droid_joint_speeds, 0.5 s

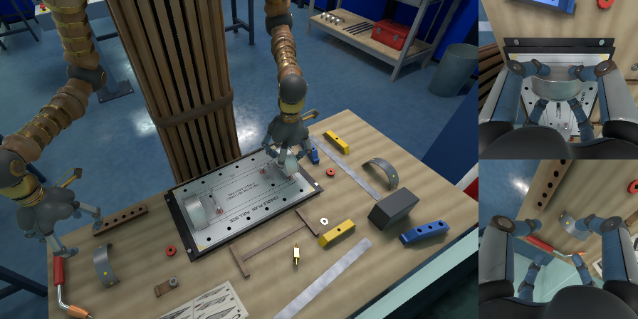R joints -17 -25 51 117 19 -100 -17, 297 -522 153, 0 0 -100, 98 -18 0, 95, tips 0 -57 179, 57 0 178, 1 58 178, -57 0 179. L joints -50 -28 23 119 10 -93 -105, 342 182 105, 0 0 -100, 71 70 0, 61, tips 0 41 177, 39 5 176, -5 -39 177, -41 -7 177. Torso joints 694. Base. Camera 839 -232 813, -60 28 -75, 48 87 -6

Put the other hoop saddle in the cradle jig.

[0.00, 0.00, 0.00, 0.00, 0.00, 0.00, 0.00, 0.52, 0.000, 0.000, 0.000, 0.000, 0.000, 0.000, 0.000, 0.000, 0.000, 0.000, 0.000, 0.000, 0.02, 0.02, 0.01, -0.02, -0.01, 0.00, 0.04, 0.77, 0.000, 0.000, 0.002, 0.000, 0.000, 0.000, 0.000, 0.000, 0.000, 0.000, 0.000, 0.000, 0.000, 0.000, 0.000, 0.000]
